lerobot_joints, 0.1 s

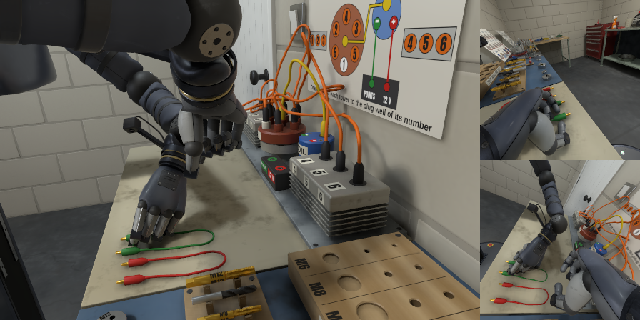R joints 51 82 -64 111 116 -61 -51, 392 -308 146, -16 6 -98, 34 94 0, 12, tips 17 28 106, 17 66 108, 6 44 74, -10 40 66, -21 39 60. L joints 45 -3 -84 72 92 -53 -29, 273 -227 -1, -50 -9 -86, 6 99 -14, 10, tips 18 -29 106, 18 -65 108, 6 -44 74, -10 -40 66, -22 -39 60. Torso joints 785. Base. Camera 372 -721 321, 18 91 -37, 98 -21 -6
{"right_j1.pos": 51.2, "right_j2.pos": 82.2, "right_j3.pos": -64.3, "right_j4.pos": 110.7, "right_j5.pos": 116.4, "right_j6.pos": -60.7, "right_j7.pos": -51.2, "right_grip.pos": 13, "right_thumb_x.pos": 16.9, "right_thumb_y.pos": 27.9, "right_thumb_z.pos": 106.0, "right_index_x.pos": 17.3, "right_index_y.pos": 66.4, "right_index_z.pos": 107.6, "right_middle_x.pos": 6.2, "right_middle_y.pos": 43.6, "right_middle_z.pos": 74.3, "right_ring_x.pos": -9.7, "right_ring_y.pos": 40.5, "right_ring_z.pos": 66.1, "right_little_x.pos": -21.4, "right_little_y.pos": 39.1, "right_little_z.pos": 59.6, "left_j1.pos": 44.6, "left_j2.pos": -3.4, "left_j3.pos": -84.1, "left_j4.pos": 72.0, "left_j5.pos": 92.1, "left_j6.pos": -53.1, "left_j7.pos": -29.0, "left_grip.pos": 10, "left_thumb_x.pos": 17.9, "left_thumb_y.pos": -29.2, "left_thumb_z.pos": 105.8, "left_index_x.pos": 17.9, "left_index_y.pos": -64.8, "left_index_z.pos": 107.6, "left_middle_x.pos": 6.2, "left_middle_y.pos": -43.5, "left_middle_z.pos": 74.0, "left_ring_x.pos": -9.9, "left_ring_y.pos": -40.3, "left_ring_z.pos": 66.3, "left_little_x.pos": -21.6, "left_little_y.pos": -39.4, "left_little_z.pos": 59.5, "t1.pos": 785.2, "forward.pos": 0.0, "left.pos": 0.0, "turn_left.pos": 0.0}

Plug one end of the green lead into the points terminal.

{"right_j1.pos": 51.2, "right_j2.pos": 82.2, "right_j3.pos": -64.3, "right_j4.pos": 110.6, "right_j5.pos": 116.5, "right_j6.pos": -60.7, "right_j7.pos": -51.3, "right_grip.pos": 13, "right_thumb_x.pos": 17.1, "right_thumb_y.pos": 27.3, "right_thumb_z.pos": 106.2, "right_index_x.pos": 16.9, "right_index_y.pos": 66.8, "right_index_z.pos": 107.5, "right_middle_x.pos": 6.5, "right_middle_y.pos": 43.8, "right_middle_z.pos": 73.6, "right_ring_x.pos": -9.7, "right_ring_y.pos": 40.6, "right_ring_z.pos": 65.8, "right_little_x.pos": -21.2, "right_little_y.pos": 39.4, "right_little_z.pos": 59.5, "left_j1.pos": 44.4, "left_j2.pos": -3.5, "left_j3.pos": -84.2, "left_j4.pos": 71.8, "left_j5.pos": 92.1, "left_j6.pos": -53.1, "left_j7.pos": -29.2, "left_grip.pos": 4, "left_thumb_x.pos": 17.9, "left_thumb_y.pos": -33.2, "left_thumb_z.pos": 106.7, "left_index_x.pos": 17.9, "left_index_y.pos": -60.0, "left_index_z.pos": 108.0, "left_middle_x.pos": 6.2, "left_middle_y.pos": -43.5, "left_middle_z.pos": 74.1, "left_ring_x.pos": -9.9, "left_ring_y.pos": -40.3, "left_ring_z.pos": 66.3, "left_little_x.pos": -21.4, "left_little_y.pos": -39.4, "left_little_z.pos": 59.6, "t1.pos": 785.0, "forward.pos": 0.0, "left.pos": 0.0, "turn_left.pos": 0.0}
